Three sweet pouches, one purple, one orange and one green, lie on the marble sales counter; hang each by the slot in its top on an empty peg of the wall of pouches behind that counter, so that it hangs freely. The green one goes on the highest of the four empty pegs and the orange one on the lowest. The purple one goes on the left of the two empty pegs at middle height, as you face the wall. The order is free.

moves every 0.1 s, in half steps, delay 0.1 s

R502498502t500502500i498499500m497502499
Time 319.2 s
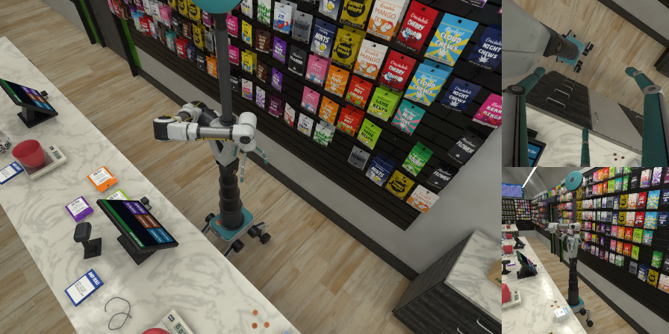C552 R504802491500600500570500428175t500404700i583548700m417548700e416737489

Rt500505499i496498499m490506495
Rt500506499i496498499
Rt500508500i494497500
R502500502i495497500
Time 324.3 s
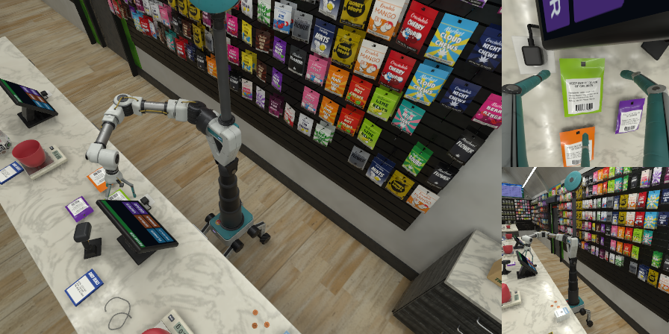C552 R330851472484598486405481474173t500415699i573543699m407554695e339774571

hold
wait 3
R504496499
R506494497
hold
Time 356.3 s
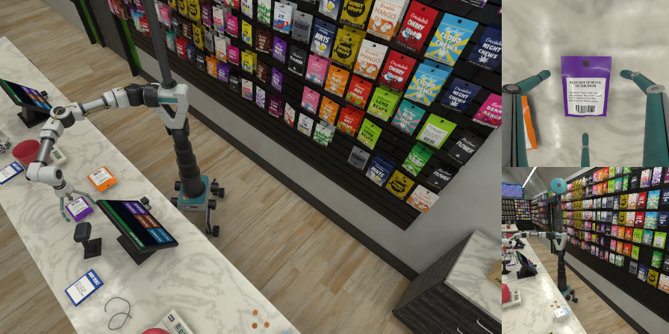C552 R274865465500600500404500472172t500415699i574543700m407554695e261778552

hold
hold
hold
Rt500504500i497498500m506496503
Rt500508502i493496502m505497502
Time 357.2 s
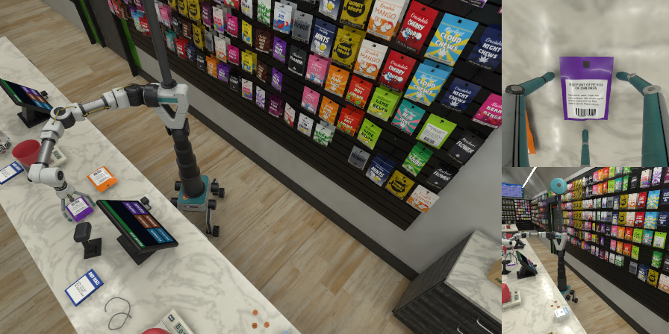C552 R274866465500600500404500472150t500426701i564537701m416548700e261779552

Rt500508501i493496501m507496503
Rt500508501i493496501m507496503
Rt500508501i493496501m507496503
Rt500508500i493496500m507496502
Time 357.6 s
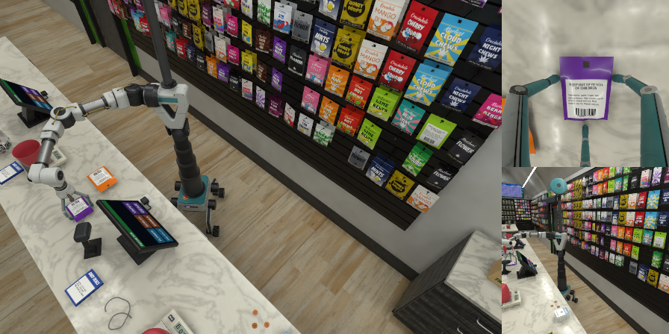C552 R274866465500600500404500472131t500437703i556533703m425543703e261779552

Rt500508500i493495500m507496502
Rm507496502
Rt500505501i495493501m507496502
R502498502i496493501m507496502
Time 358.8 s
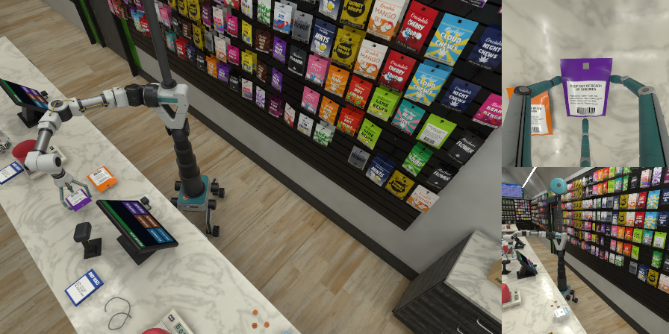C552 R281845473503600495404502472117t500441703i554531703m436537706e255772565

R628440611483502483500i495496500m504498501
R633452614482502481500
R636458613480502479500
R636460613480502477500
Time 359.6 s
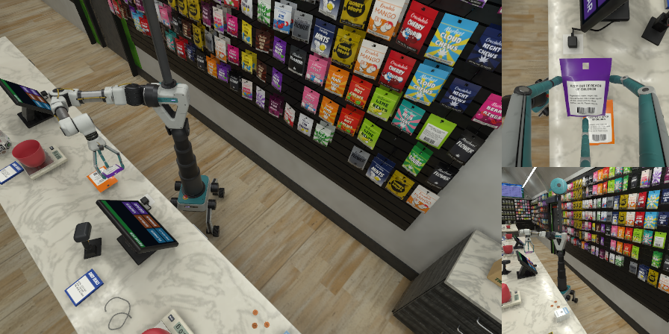C552 R326827507524592470405516473116t500441704i553530703m437537706e246776589

R640420477477500474500
R646424453479500475500
R653434448480500477500
R657446449478502480500e548444398
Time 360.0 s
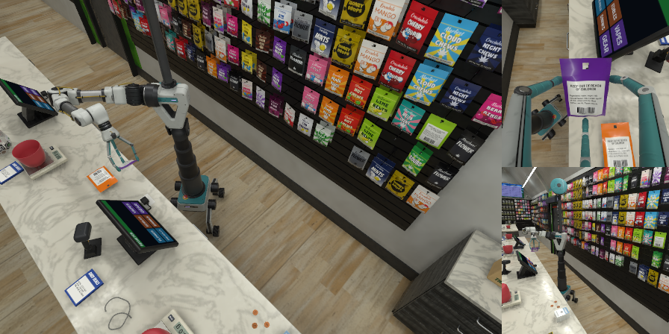C552 R350814503536583458408525471116t500442704i553530703m437537706e251767575

R662460452478502480500e557442398
R664470454478502478500
R667478457475500476500
R668484463475502474500
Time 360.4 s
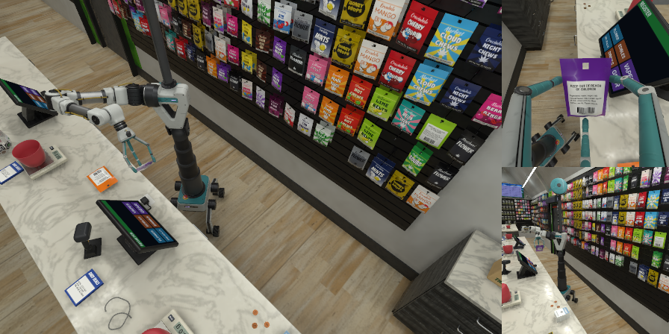C552 R377807493545573448411532468116t500442704i553530703m437537706e264757556

R669484469473502472500e597470397
R670480471473502472500e607476397
R664472462473500474500e615484404
R656466443478500478500e616498410
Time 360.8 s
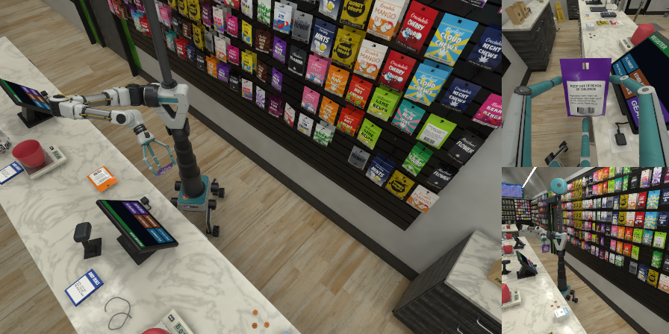C552 R406804486554557438416540464115t500442704i553530703m436537706e283751537

R638464430480502481500e606508424
R619466428485502486500e592512438
R585474444488502490500e566512460
R549482467
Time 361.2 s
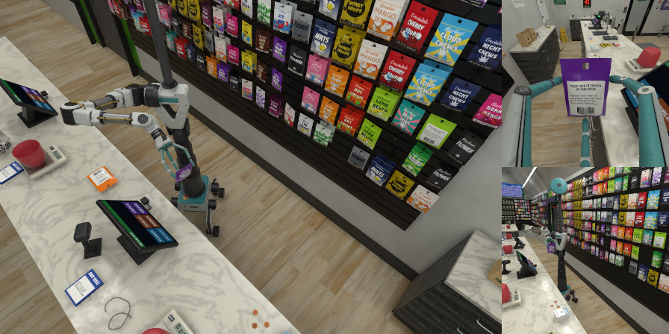C552 R430797475559545433420545460115t500442704i553530703m437537706e301751525

hold
hold
hold
hold
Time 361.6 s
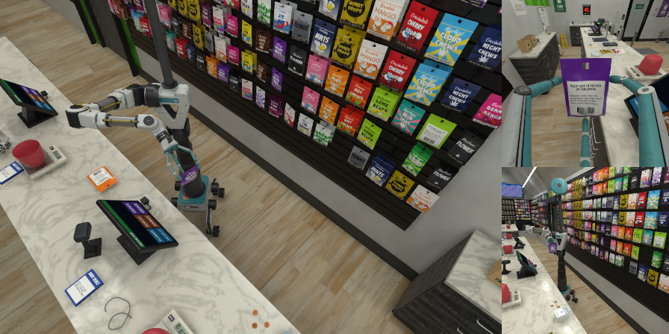C552 R434796472560542432421545459115t500442704i553530703m436537706e303752524

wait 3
R503500504
hold
hold
B499501502
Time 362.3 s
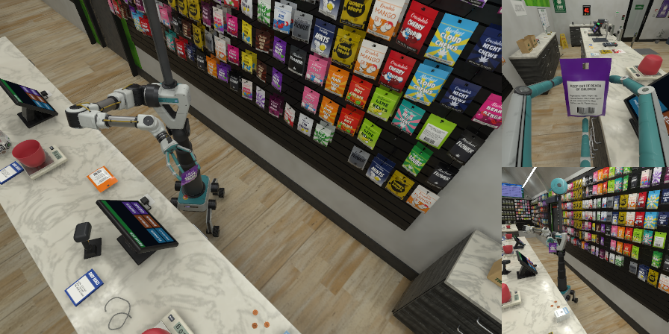C552 R433796472560542432421545459115t500442704i553530703m436537706e303752524

B497503510
B494506520
B491509532
B488513542
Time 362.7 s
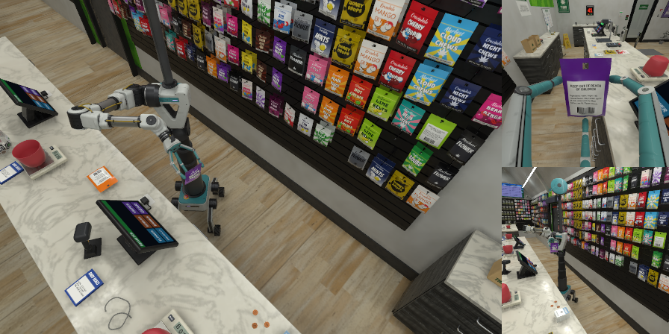C552 R442796476563542435423546455115t500442704i553530703m436537706e310752522

B485516552
B482518561
B479519569
B477521575
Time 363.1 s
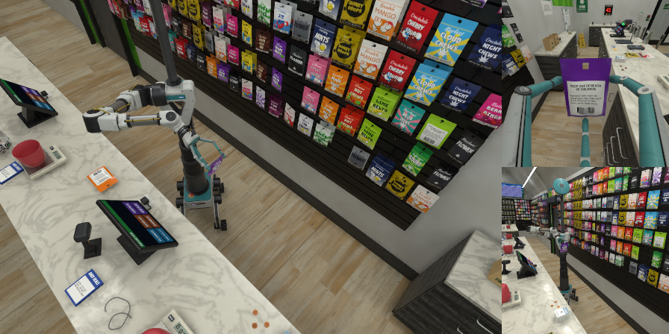C552 R472796494573542446432545443115t500442704i553530703m436537706e334752516

B476522579
B475523582
R500498502 B475523584
B475523584
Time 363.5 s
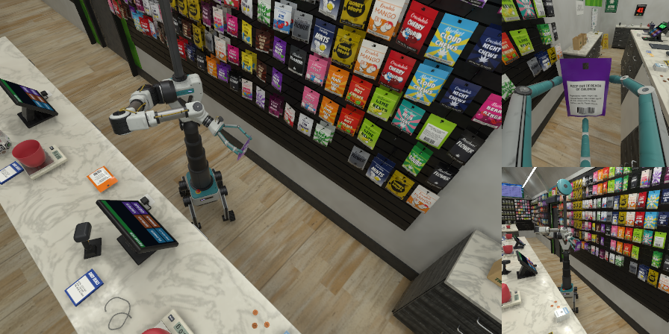C552 R506796526583542465447545429115t500442704i553530703m436537706e366752515

B475523582
B476523578
B478521573
B480519567
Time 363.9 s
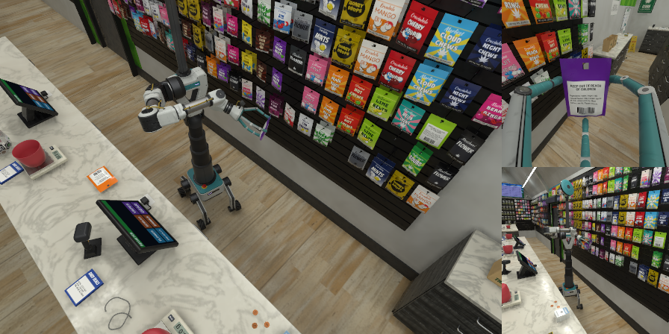C552 R531796564589542484464545418115t500442704i553530703m436537706e396752522

B482517560
B485515551
B488512541
B491509531
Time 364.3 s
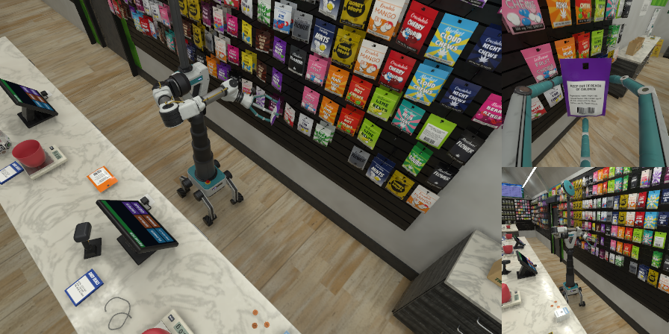C552 R543796592591542498477545414115t500442704i553530703m436537706e415752530

B494505520
hold
hold
hold
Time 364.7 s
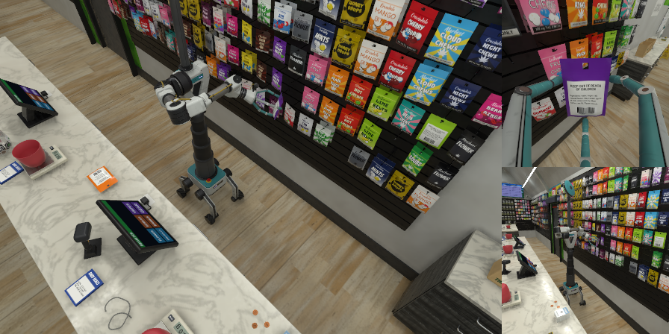C552 R545796598591542501480545413115t500442704i553530703m436537706e420752532

hold
hold
hold
hold
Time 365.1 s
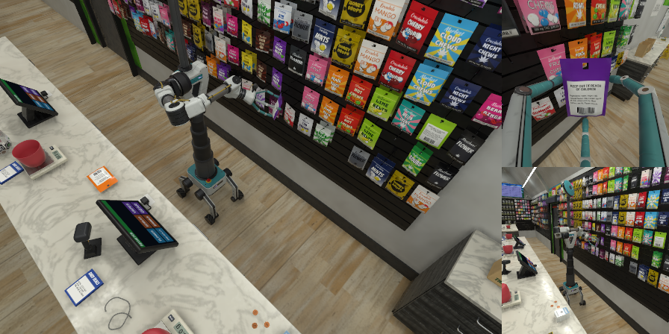C552 R544796598591542501480545413115t500442704i553530703m436537706e420752532

hold
hold
hold
R509498527500490502500
R517500550499478506500
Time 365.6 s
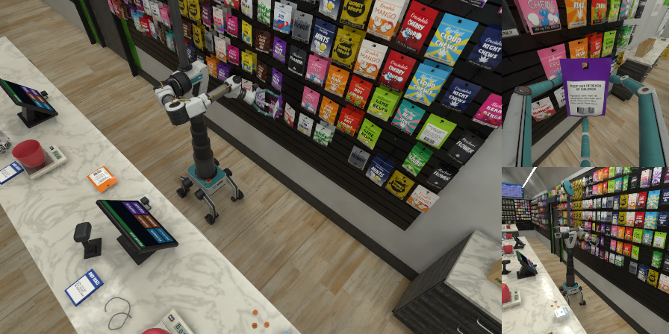C552 R544796598591542501480545413115t500442704i553530703m436537706e420752532

R525502571499464508500
R526502579499454508500
R526502579503448504500e513508504
R526502575504446499500e518528499
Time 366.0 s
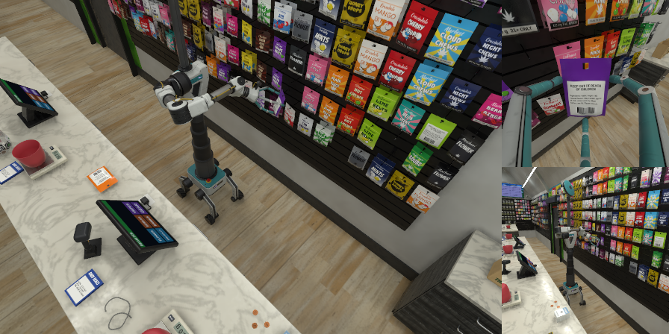C552 R548797610586547519496544410115t500442704i553530703m437537706e424752534

R529500572505446495500e525562491
R531502570506448491500
R533506571510448486500
R536510573511450482500
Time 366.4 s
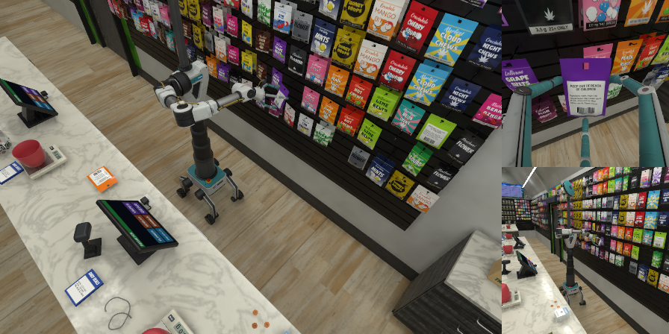C552 R552798624577544546524546415115t500442704i553530703m437537706e430765533

R540516572513454479500
R541520572511462480500
R540522562507476484500
R531520549504488491500
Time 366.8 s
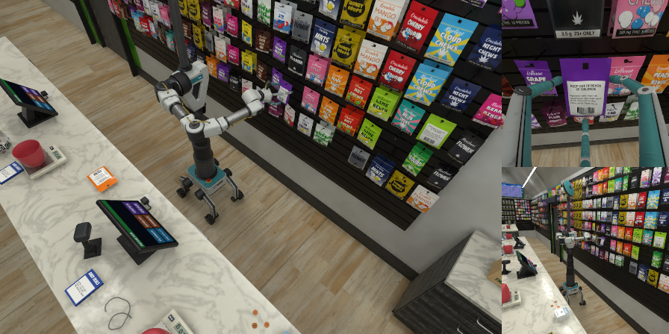C552 R558800636567534567549548427115t500442704i553530703m437537706e440793538

R520512531
hold
hold
hold
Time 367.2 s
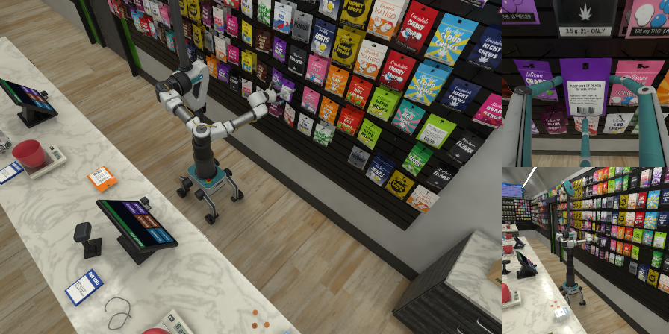C552 R562802641565531569552548429115t500442704i553530703m437537706e443797541

R499498504
hold
hold
R506504513
R514510520
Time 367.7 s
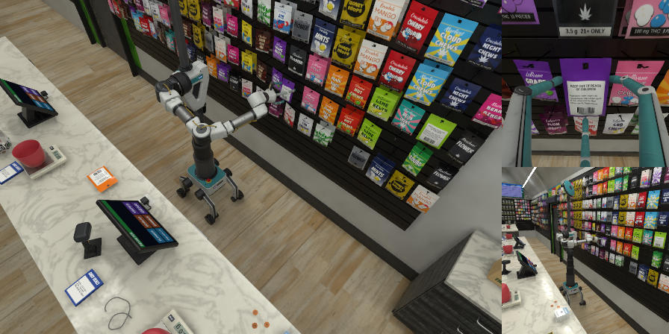C552 R562802641565531569552548429115t500442704i553530703m437537706e443797541

R519514527
R522514531
R522514531502500498500
R524516530503500495500
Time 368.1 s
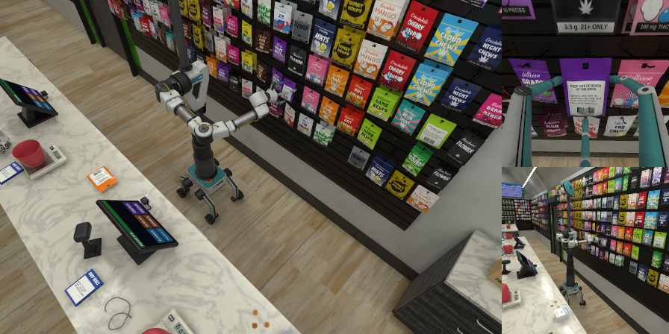C552 R565804645565531569552548429115t500442704i553530703m437537706e447798545

R524518532509500492500
R528518531512500488500
R529518535519500482500
R529516535521500480500
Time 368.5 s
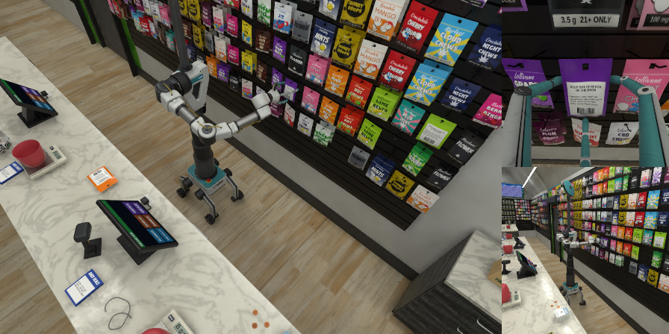C552 R569807650566524571555549432115t500442704i553530703m437537707e449809550

R519510527516500485500
R511502514508502490500
hold
hold
